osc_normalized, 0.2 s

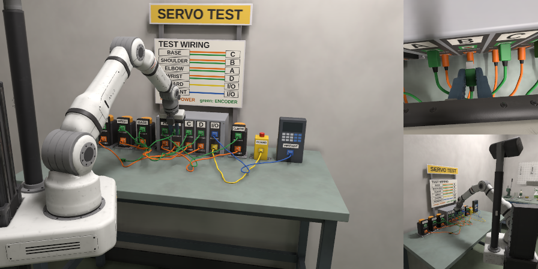R 440 619 125, 16 36 -92, 91 -41 0, 16. Base. Camera 198 -933 557, 23 94 -27, 97 -23 2

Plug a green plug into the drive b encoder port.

[0.013, 0.038, -0.002, 0.000, 0.000, 0.000, 1.00, 0.000, 0.000, 0.000]
